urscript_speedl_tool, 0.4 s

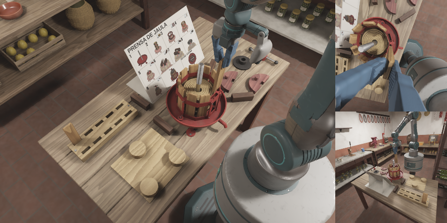R 194 642 631, -1 100 0, 75 0 -66, 11. Base. Camera 1029, 0 83 55, 100 1 0

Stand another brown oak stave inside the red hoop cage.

speedl(in_tool([-0.003, 0.001, 0.070, 0.00, 0.00, 0.00]), a=5)
rq_move(255)
set_base([0.000, 0.000, 0.000])
